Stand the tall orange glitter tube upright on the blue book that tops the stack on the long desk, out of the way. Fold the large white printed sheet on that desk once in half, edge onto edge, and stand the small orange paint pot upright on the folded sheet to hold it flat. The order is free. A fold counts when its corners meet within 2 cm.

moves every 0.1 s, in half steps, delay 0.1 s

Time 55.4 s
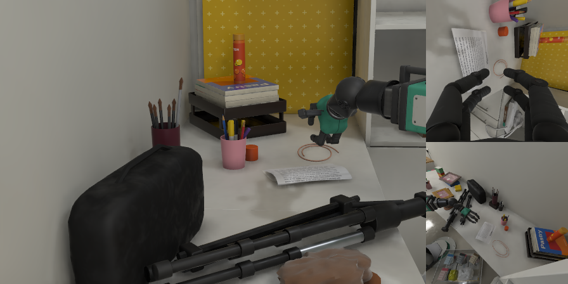C516 R565607649485555582490416554024t519480646i518520647m482520647r482480647e591573579

R500478500e501474503
Re500494500
hold
hold
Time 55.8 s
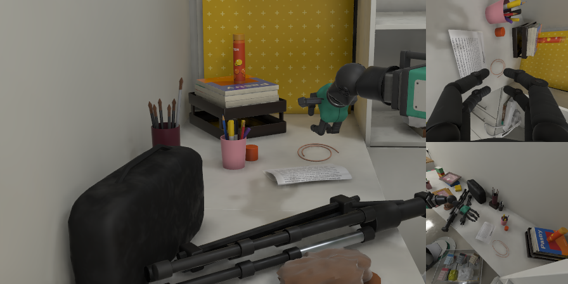C516 R565602649485556581490417555024t519480646i518520647m482520647r482480647e591567580

hold
R497504515498506503500t500497500i500504500m500504500r500496500
R493506532496514507500t500488500i500513500m500512500r500488500
R490510551493522510500t500485500i500516500m500515500r500485500
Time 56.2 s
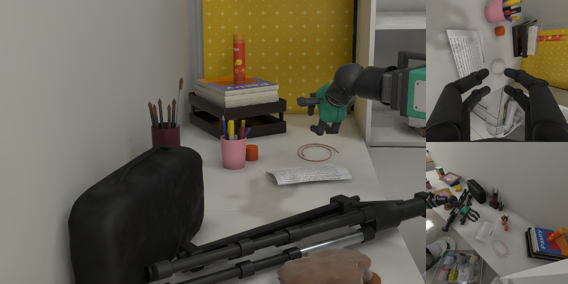C516 R565603651487557581493418557028t519478646i518522647m482522647r482478647e590568581

R488514562491528513500m500512500
R486516568490530515500
R484518567489532512500
R485518562489532512500
